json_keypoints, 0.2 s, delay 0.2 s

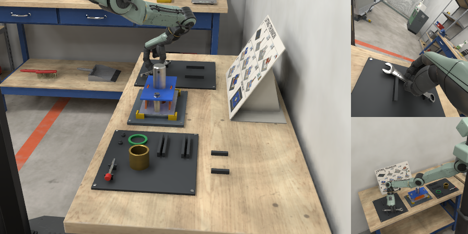R 406 519 883, -3 0 -100, -92 40 3, 12, tips 20 41 148, 30 72 150, 8 71 149, -13 50 69. Base. Camera 643 -1076 1512, -8 88 -47, 100 10 1
{"arm": {"points": [409.9, 518.8, 1002.5, 420.3, 512.7, 882.1, 391.2, 525.4, 883.1], "thumb": [19.6, 40.6, 148.1], "index": [30.4, 71.8, 149.6], "middle": [8.2, 71.0, 149.2], "ring": [-13.4, 50.1, 68.9]}, "base": [0.0, 0.0, 0.000]}

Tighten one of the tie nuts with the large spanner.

{"arm": {"points": [410.7, 518.6, 1020.5, 415.7, 514.9, 900.3, 397.4, 522.9, 900.9], "thumb": [22.5, 64.0, 139.5], "index": [28.6, 60.6, 145.6], "middle": [7.1, 60.6, 144.4], "ring": [-13.4, 52.3, 67.5]}}
